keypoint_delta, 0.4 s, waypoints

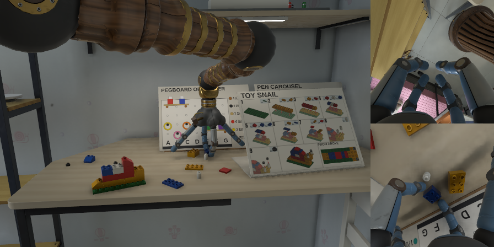R 89 351 1031, 0 100 0, -21 0 98, 47, tips 0 -33 179, 146 0 158, 0 33 178, -144 0 160. L -800 79 756, 0 100 0, 99 0 -17, 30, tips 0 25 178, 25 0 178, 0 -25 178, -25 0 178. Camera 374, 0 23 97, 100 2 0

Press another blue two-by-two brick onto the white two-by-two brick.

R501503499494500534508500468t500516500i500500500m500486500r498500498 L500500500504500499496500501i500500500m500500500r500500500
